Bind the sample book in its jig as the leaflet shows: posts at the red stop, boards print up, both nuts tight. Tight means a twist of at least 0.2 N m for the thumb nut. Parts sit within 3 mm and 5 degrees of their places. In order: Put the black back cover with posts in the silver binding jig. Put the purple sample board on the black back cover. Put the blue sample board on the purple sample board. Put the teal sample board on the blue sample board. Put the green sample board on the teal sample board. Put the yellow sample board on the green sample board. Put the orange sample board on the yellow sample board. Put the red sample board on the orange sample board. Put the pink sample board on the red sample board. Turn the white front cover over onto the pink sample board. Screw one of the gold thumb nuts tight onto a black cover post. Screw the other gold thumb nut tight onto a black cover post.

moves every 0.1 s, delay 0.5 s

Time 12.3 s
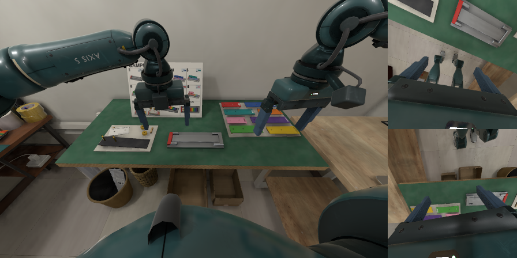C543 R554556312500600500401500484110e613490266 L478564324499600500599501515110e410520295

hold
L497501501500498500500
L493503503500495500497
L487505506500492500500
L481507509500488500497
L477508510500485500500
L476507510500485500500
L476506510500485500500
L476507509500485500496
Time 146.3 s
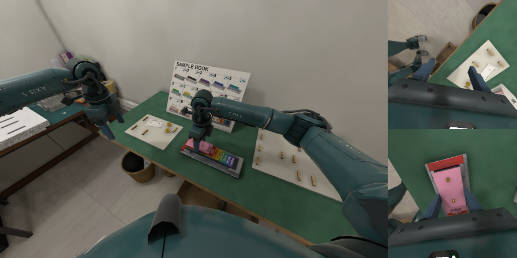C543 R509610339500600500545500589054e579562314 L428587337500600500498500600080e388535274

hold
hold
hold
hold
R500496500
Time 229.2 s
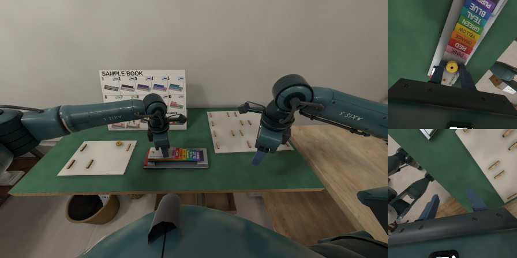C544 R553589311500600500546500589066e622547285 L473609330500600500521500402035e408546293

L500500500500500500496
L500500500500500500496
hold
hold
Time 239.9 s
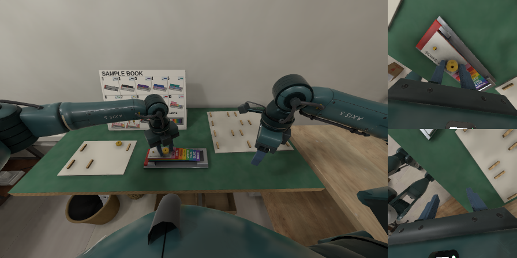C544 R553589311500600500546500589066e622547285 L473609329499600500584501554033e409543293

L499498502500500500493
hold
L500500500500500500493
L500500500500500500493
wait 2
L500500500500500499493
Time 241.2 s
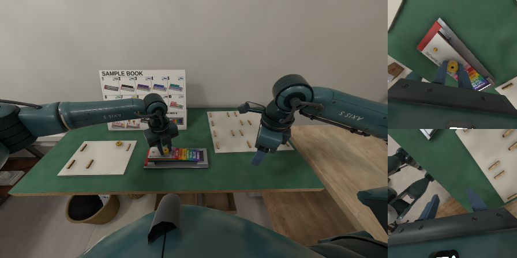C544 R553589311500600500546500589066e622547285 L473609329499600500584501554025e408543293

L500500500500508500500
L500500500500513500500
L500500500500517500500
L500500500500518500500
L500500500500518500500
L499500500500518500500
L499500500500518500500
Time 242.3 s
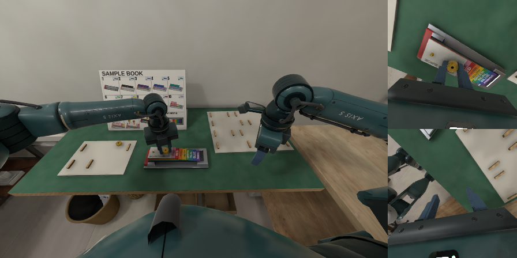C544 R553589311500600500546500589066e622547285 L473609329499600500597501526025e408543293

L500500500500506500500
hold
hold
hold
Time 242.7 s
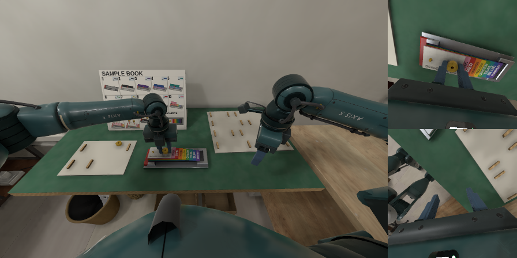C544 R553589311500600500546500589066e622547285 L472609329499600500600501500025e408543293

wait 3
L500500501500503500490
L500500501500506500500
L501500500500509500500
L501500500500512500500
L500500500500513500500
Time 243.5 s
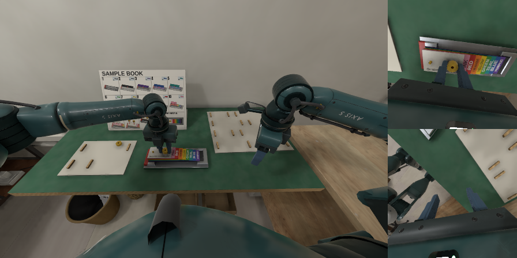C544 R553589311500600500546500589066e622547285 L472609330499600500599501490025e408543293

L500500500500513500500
L500500500500511500500
L500500500500509500500
hold
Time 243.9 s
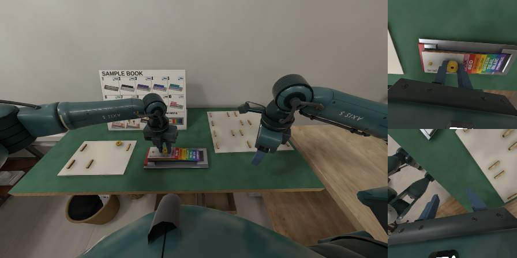C544 R553589311500600500546500589066e622547285 L472609330499600500598501483025e408543293

hold
hold
hold
hold
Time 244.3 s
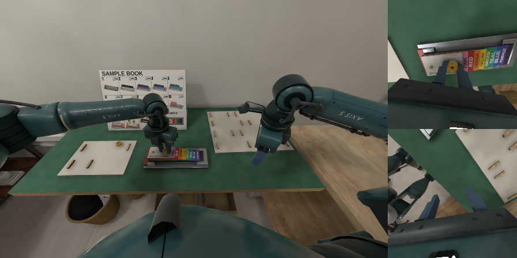C544 R553589311500600500546500589066e622547285 L472609330499600500594501466025e408543293

hold
hold
L500500500500501500516
hold
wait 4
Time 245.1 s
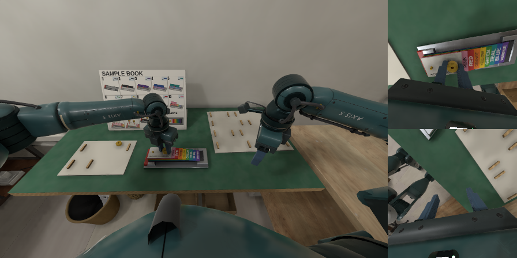C544 R553589311500600500546500589066e622547285 L472609330499600500593501462025e408543293

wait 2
L500497500500496500500e500495500
L500493500500491500500
L500488500500486500500
L499485500500482500500
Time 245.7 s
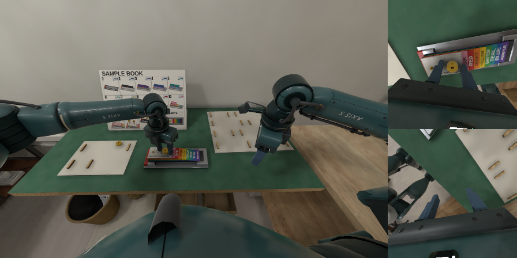C544 R553589311500600500546500589066e622547285 L472609330499600500592501461041e408543293

L495483502500481500500
L490484503500481500500
L484489505500482500500
L480495506500482500500
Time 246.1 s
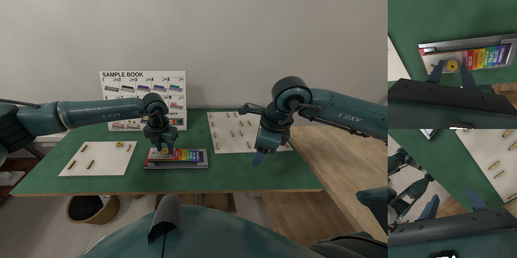C544 R553590311500600500546500589066e622548285 L472608330499600500595501470041e408542293

L478498507500482500500
L478499507500481500500
L478500507500481500500
L478501507500481500500
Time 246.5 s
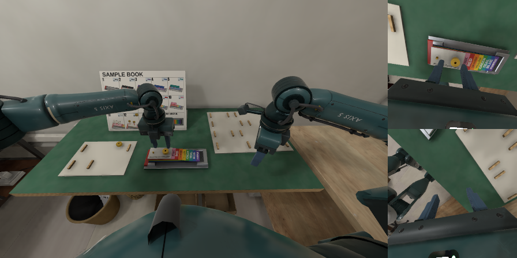C544 R553590311500600500546500589066e622548284 L470602330499600500600501495041e406539292

L478501507500481500500
L478500507500482500500
L477500507500482501500
L477501507500481501500
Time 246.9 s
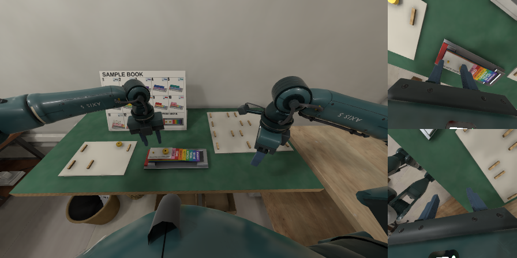C544 R553590311500600500546500589066e622548284 L460600334500600500596500527041e401538289

L477501507500482500500
L477500507500482500500
L477499507500481500500
L477499507500481500500e494496494
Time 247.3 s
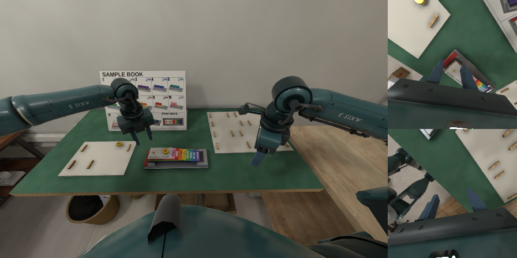C544 R553590311500600500546500589066e622548284 L450600337500600500585500553041e396539285

L479500507500482500500
L480500508500481500500
L480500507500481500500
L478501506500482500500
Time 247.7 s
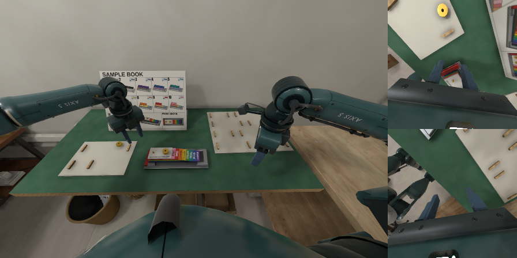C544 R553590311500600500546500589066e622548284 L440600340499600499566501575041e393539282

L477501507500482500500
L477501508500482500500
L477501507500481501500
L478501506500481501500
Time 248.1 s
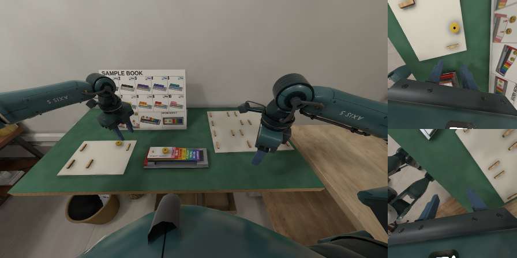C544 R553588311499600500546500589066e622547285 L430599343500600499542501591041e391537280

L481506505500482500500
L486512504500482500500
L492516503500481500500
L497516502501481500500
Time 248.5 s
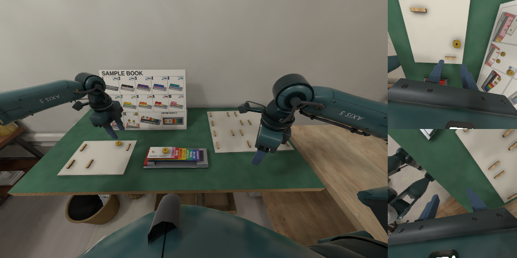C544 R553588311500600500546500589066e622547285 L420599346500600499514501599041e389537279

L500514501501482501500
L500512500500482501500
L500509500500482500500
L500508499500482500500
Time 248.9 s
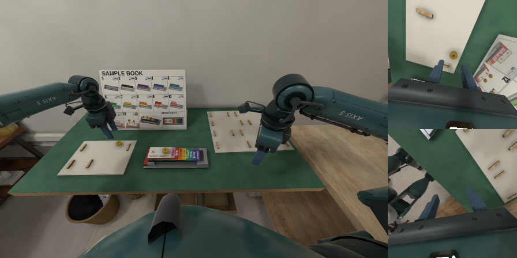C544 R553588311500600500546500589066e622547285 L413602348500600498489502599041e388539278

L500506500500485500500
L501504501500489500500
L501502501500494500500
hold
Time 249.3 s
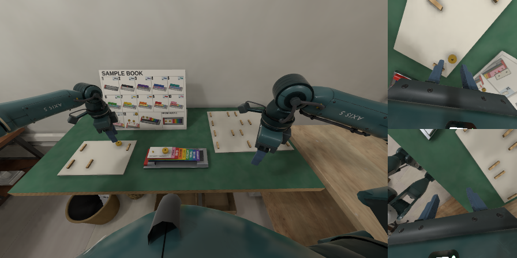C544 R553588311500600500546500589066e622547285 L413608348500600499461501592041e389542279

hold
L500503500500500500503
L500507500
L500511499500500500497
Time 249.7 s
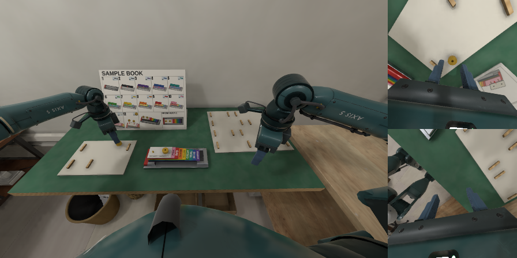C544 R553588311500600500546500589066e622547285 L413611349500600499441501580041e389543279

L501512499
L501511500
L501510501
L500508500
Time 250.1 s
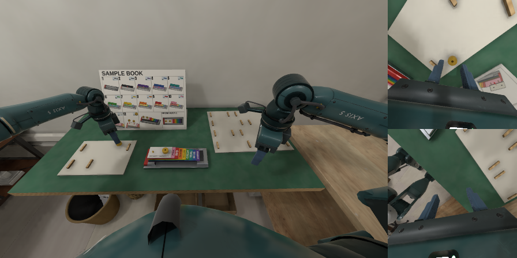C544 R553588311500600500546500589066e622547285 L413612349500600499440501580044e389543279

L500506499
L500505499
L500503500
L499501501
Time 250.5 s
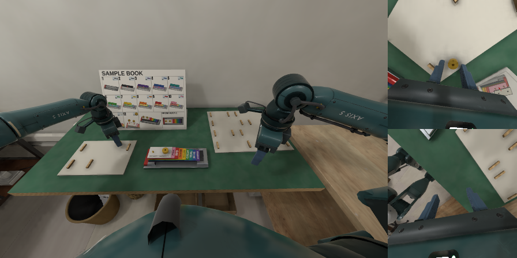C544 R553588311500600500546500589066e622547285 L413617348500600499440501580038e390545279

hold
L500500500
hold
hold
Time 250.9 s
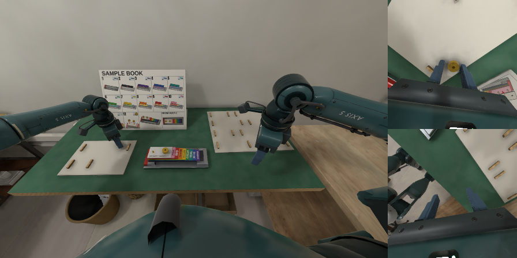C544 R553588311500600500546500589066e622547285 L413620348500600499440501580038e390547280

L500500500500500500462
hold
hold
hold
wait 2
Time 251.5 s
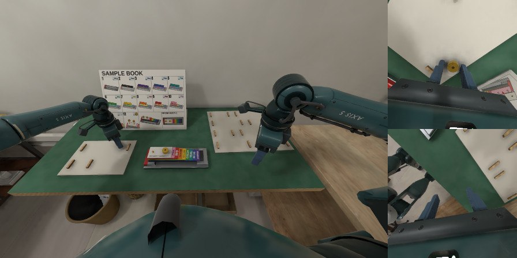C544 R553588311500600500546500589066e622547285 L413620348500600499440501580038e390547280

L500498500
L500495500e500494500
L500490500500496500500
L500487500500491500500
L500485500500487500500
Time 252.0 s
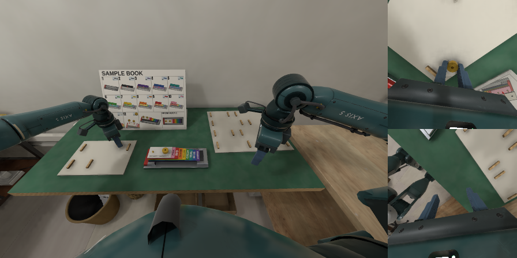C544 R553588311500600500546500589066e622547285 L413620348500600499440501580024e390547280

L500483501500484500500
L500483500500483500500
L499483499500483500500
L500483500500483500500
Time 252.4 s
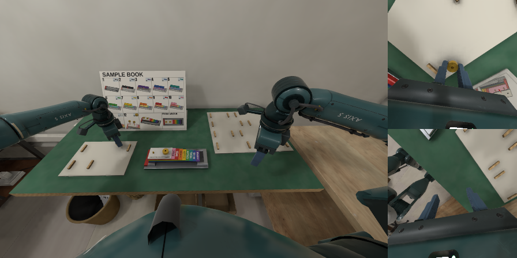C544 R553590311500600500546500589066e622548285 L413618348500600499437501577024e390546280

L501483500500482500500
L502483499500482500500
L503483499500483500500
L505485498500483500500
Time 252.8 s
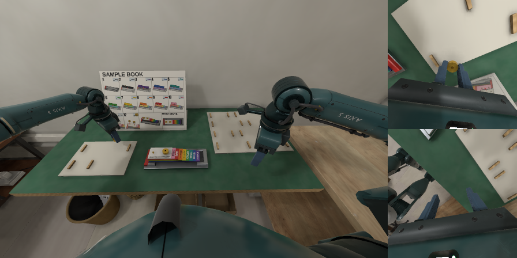C544 R553590311500600500546500589066e622548284 L413611348500600499420501560024e389543279

L507487497500483500500
L510489495499483500500
L512492495499483500500
L514495495500482500500
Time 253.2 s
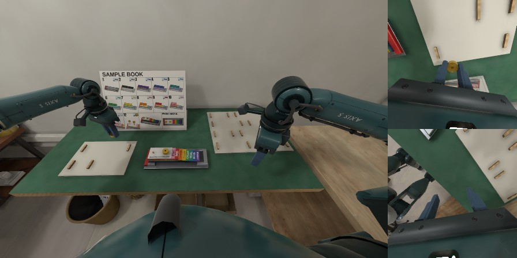C544 R553590311500600500546500589066e622548284 L414603348501600500407501536024e388540278

L515497495500482500500
L515498495500483500500e502495501
L515499494500483500500
L515500494500483500500
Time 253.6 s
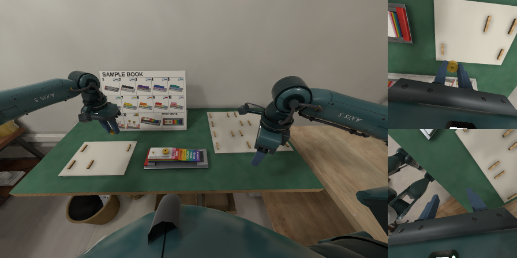C544 R553590311500600500546500589066e622548284 L417598347501600499401501514024e388538278

L516499494500483500500
L516499494500482500500
L516499494500482500500
L516500494500483500500
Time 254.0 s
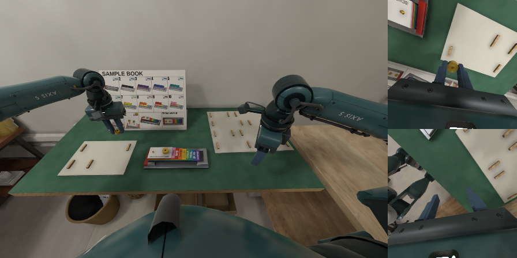C544 R553589311500600500546500589066e622547285 L424596345501600500401501484024e389535278

L515500494500483500500
L515500493500482500500
L515500493500482500500
L516501493500483499500
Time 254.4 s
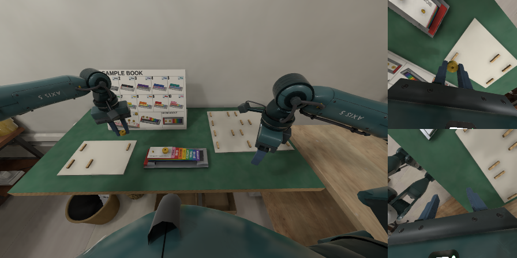C542 R549585315500600500547500588066e617544287 L427591348500600500409500459024e385530285

L516501493500483499500
L515500493499483500500
L515499494499483500500
L516500494500482500500
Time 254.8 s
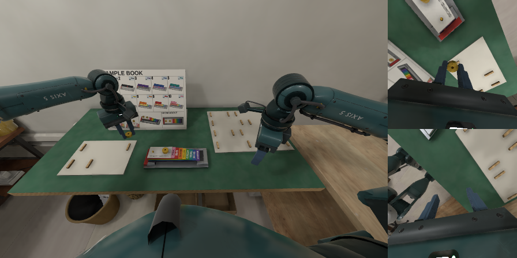C542 R549585315500600500547500588066e617544287 L434592345500600500423500436024e386530287

L516500494500482500500
L515499494500483500500
L514499494500483500500
L514500493500482500500
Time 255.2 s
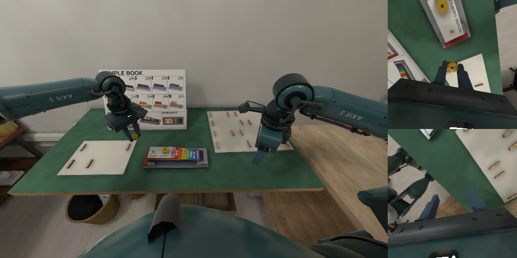C542 R549585315500600500547500588066e617544287 L441592342501600500442500418024e388530288

L514500493500482500500e505495504
L513499495500483500500
L512499496500483500500
L510502496500483500500
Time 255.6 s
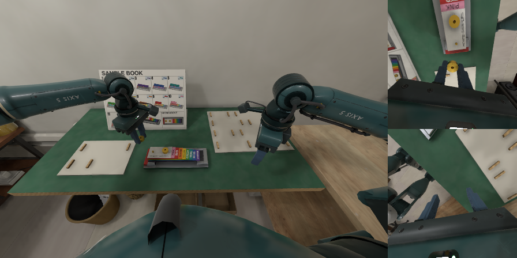C542 R549585315500600500547500588066e617544287 L447591339501600500466501406024e390529290

L508503496500483500500
L505504497500486500500
L502505499500490500500
L501505500500494500500
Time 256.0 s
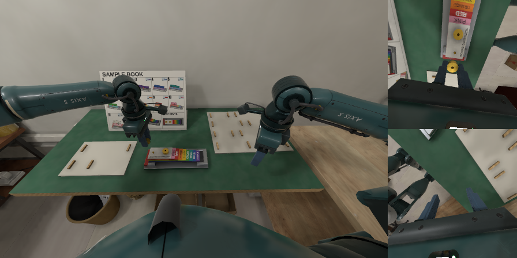C544 R553589311500600500546500589066e622548285 L457596331500600501494501400024e397532285

L500503500
L500501500
hold
hold
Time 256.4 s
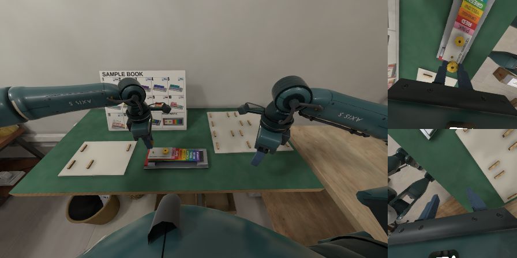C544 R553589311500600500546500589066e622548285 L460597330500600501517501402024e399533287

L500503500
L500507500
L499510500
L499512500
L498512501
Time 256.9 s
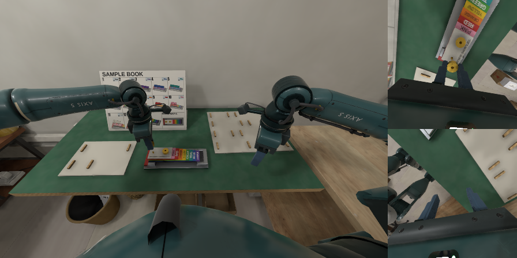C544 R553589311500600500546500589066e622547285 L460599330500600501521501402024e399533287

L499509501
L499507501
L499506500
hold
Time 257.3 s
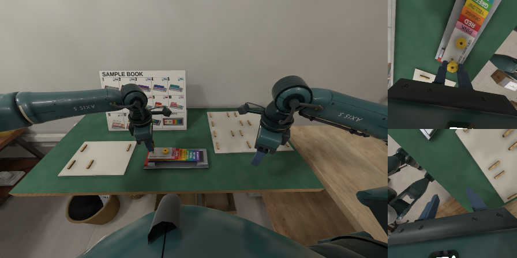C544 R553589311500600500546500589066e622547285 L460601330500600501521501402024e399535287

L500502500
hold
hold
hold
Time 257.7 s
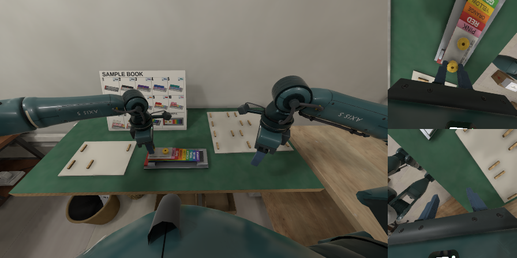C544 R553589311500600500546500589066e622547285 L459606330500600501521501402024e399537287

hold
hold
L500500499
L500501499
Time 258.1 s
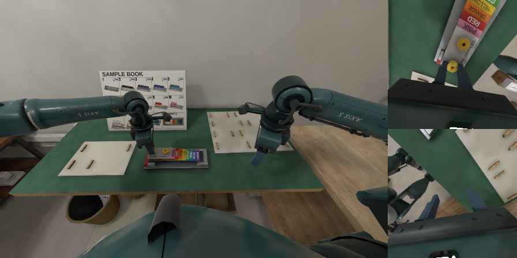C544 R553589311500600500546500589066e622547285 L459607330500600501521501402024e399537287

hold
L500502500
L500502500
L500502499
hold
L500501499
L500502500
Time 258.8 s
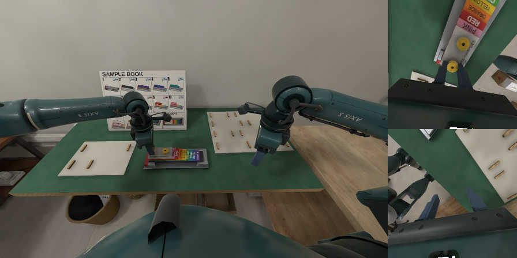C544 R553589311500600500546500589066e622547285 L459607330500600501521501402024e399537287

hold
hold
hold
hold
hold
